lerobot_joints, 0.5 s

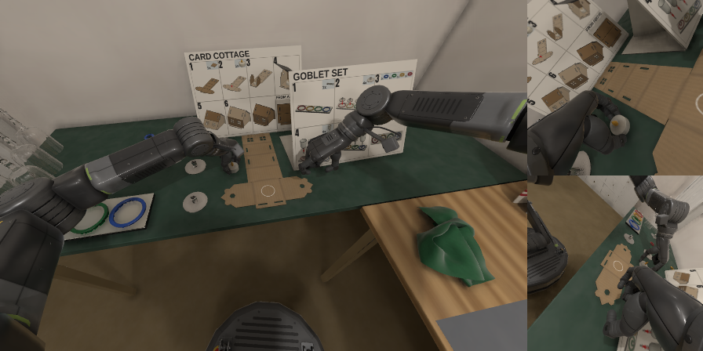R joints -61 145 57 82 148 -59 -81, 526 -132 60, 0 0 -100, -22 98 0, 27, tips 16 18 107, 16 77 107, 6 44 75, -10 40 66, -21 39 59. L joints 79 41 -72 100 51 -68 42, 587 140 15, 0 0 -100, -96 30 0, 30, tips 15 -22 124, 23 -68 126, 7 -65 125, -10 -40 59, -21 -39 54. Torso joints 178. Base. Head 3 40. Camera 163 5 474, 64 4 -77, 5 -100 -1
{"right_j1.pos": -61.4, "right_j2.pos": 145.0, "right_j3.pos": 56.8, "right_j4.pos": 81.7, "right_j5.pos": 148.1, "right_j6.pos": -59.4, "right_j7.pos": -80.6, "right_grip.pos": 29, "right_thumb_x.pos": 15.9, "right_thumb_y.pos": 17.8, "right_thumb_z.pos": 106.9, "right_index_x.pos": 16.2, "right_index_y.pos": 76.5, "right_index_z.pos": 107.3, "right_middle_x.pos": 6.3, "right_middle_y.pos": 44.0, "right_middle_z.pos": 74.5, "right_ring_x.pos": -9.9, "right_ring_y.pos": 40.3, "right_ring_z.pos": 66.5, "right_little_x.pos": -20.9, "right_little_y.pos": 39.4, "right_little_z.pos": 59.2, "left_j1.pos": 79.1, "left_j2.pos": 41.0, "left_j3.pos": -72.1, "left_j4.pos": 100.1, "left_j5.pos": 51.4, "left_j6.pos": -67.7, "left_j7.pos": 42.1, "left_grip.pos": 31, "left_thumb_x.pos": 15.0, "left_thumb_y.pos": -21.5, "left_thumb_z.pos": 124.4, "left_index_x.pos": 23.5, "left_index_y.pos": -67.9, "left_index_z.pos": 125.6, "left_middle_x.pos": 6.5, "left_middle_y.pos": -65.5, "left_middle_z.pos": 125.5, "left_ring_x.pos": -9.6, "left_ring_y.pos": -40.0, "left_ring_z.pos": 59.3, "left_little_x.pos": -21.1, "left_little_y.pos": -39.4, "left_little_z.pos": 53.8, "t1.pos": 177.7, "forward.pos": 0.0, "left.pos": 0.0, "turn_left.pos": 0.0, "pan.pos": 3.1, "tilt.pos": 40.1}

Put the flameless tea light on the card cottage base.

{"right_j1.pos": -61.4, "right_j2.pos": 145.0, "right_j3.pos": 56.8, "right_j4.pos": 81.7, "right_j5.pos": 148.1, "right_j6.pos": -59.4, "right_j7.pos": -80.6, "right_grip.pos": 28, "right_thumb_x.pos": 16.1, "right_thumb_y.pos": 17.2, "right_thumb_z.pos": 107.4, "right_index_x.pos": 16.2, "right_index_y.pos": 76.6, "right_index_z.pos": 107.4, "right_middle_x.pos": 6.3, "right_middle_y.pos": 44.1, "right_middle_z.pos": 74.5, "right_ring_x.pos": -10.1, "right_ring_y.pos": 40.5, "right_ring_z.pos": 66.0, "right_little_x.pos": -20.6, "right_little_y.pos": 39.5, "right_little_z.pos": 59.1, "left_j1.pos": 81.2, "left_j2.pos": 39.6, "left_j3.pos": -71.1, "left_j4.pos": 102.6, "left_j5.pos": 52.1, "left_j6.pos": -72.1, "left_j7.pos": 44.4, "left_grip.pos": 16, "left_thumb_x.pos": 16.0, "left_thumb_y.pos": -34.1, "left_thumb_z.pos": 122.3, "left_index_x.pos": 22.6, "left_index_y.pos": -61.5, "left_index_z.pos": 124.2, "left_middle_x.pos": 6.4, "left_middle_y.pos": -60.9, "left_middle_z.pos": 123.5, "left_ring_x.pos": -10.5, "left_ring_y.pos": -41.6, "left_ring_z.pos": 56.0, "left_little_x.pos": -21.1, "left_little_y.pos": -40.4, "left_little_z.pos": 51.8, "t1.pos": 177.7, "forward.pos": -0.1, "left.pos": 0.1, "turn_left.pos": 0.0, "pan.pos": 3.1, "tilt.pos": 40.1}
